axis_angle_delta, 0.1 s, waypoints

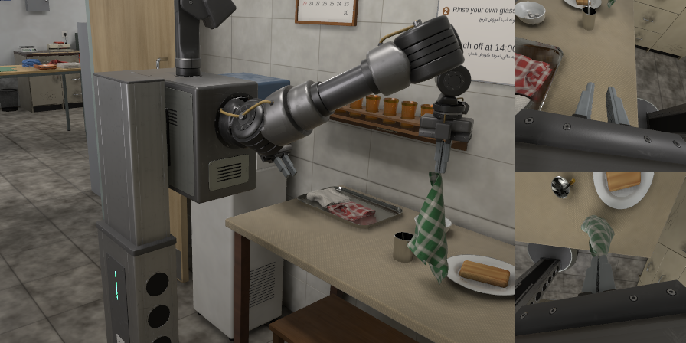R 438 -490 339, 0 -1 -100, 35 -94 1, 1. L 476 62 174, -1 -80 -60, -100 1 0, 21. Base. Camera -636 -1086 689, 61 73 -31, 77 -64 2

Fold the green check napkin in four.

right position: -0.1 2.5 1.1; rotation: 0.00 0.00 1.00 13.3; gripper: 0.0
left position: -0.1 -0.3 -0.2; rotation: -0.99 -0.11 0.00 1.9
base: 0.0 0.0 0.1
